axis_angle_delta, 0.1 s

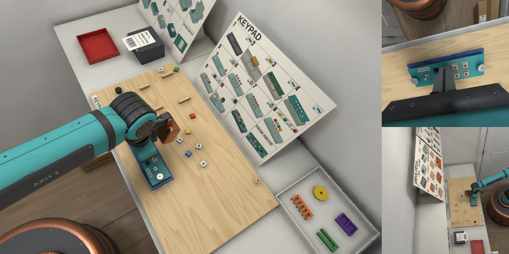R 609 107 65, 0 0 -100, 3 100 0, 3. Camera 549 -165 721, 31 37 -87, 84 -54 7

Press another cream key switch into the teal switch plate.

position: 0.0 0.0 -0.6; gripper: 0.0
